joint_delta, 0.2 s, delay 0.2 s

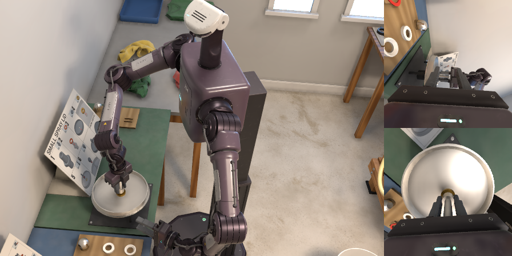R joints 64 12 -98 83 -74 -23 33, 395 7 113, 0 0 -100, -80 -60 0, 28. L joints 17 61 -105 85 71 31 -27, 347 228 160, 74 -67 0, 0 0 100, 41. Torso joints 934. Base. Camera 440 1072 1476, -22 -69 -69, -97 26 5

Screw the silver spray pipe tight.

R498501502502498498999472 L501501499502499500499500 B500500500
